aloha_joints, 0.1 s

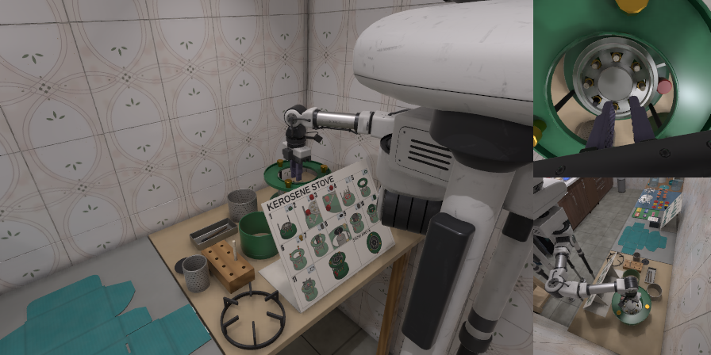R joints 65 92 -90 91 -88 90 -59, 762 -187 172, 0 0 -100, -100 10 0, 21. Torso joints 663. Base. Camera 21 462 671, 73 -51 -45, -59 -80 -5
[1.141, 1.600, -1.569, 1.593, -1.542, 1.571, -1.023, 0.19, 0.663, 0.000, 0.000, 0.000]

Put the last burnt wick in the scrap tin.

[1.126, 1.605, -1.569, 1.565, -1.537, 1.572, -0.870, 0.19, 0.663, 0.000, 0.000, 0.000]
